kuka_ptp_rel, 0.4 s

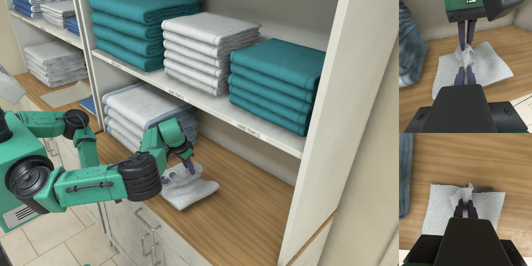R joints 111 51 -119 108 81 -63 60, 558 -202 61, 35 0 -94, 0 -100 0, 10. L joints 76 -3 -115 102 4 -89 112, 455 -172 58, 89 -22 -40, -23 -97 0, 6. Torso joints 679. Camera -37 -865 810, 58 60 -55, 72 -69 0

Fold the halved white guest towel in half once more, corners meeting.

R: PTP_REL {A1 -0.80, A2 -0.54, A3 -0.07, A4 -0.09, A5 -0.46, A6 0.58, A7 0.82}
R: GRIP(5.7)
L: PTP_REL {A1 -0.51, A2 0.77, A3 -0.77, A4 0.31, A5 -0.94, A6 0.19, A7 0.54}
L: GRIP(6.5)
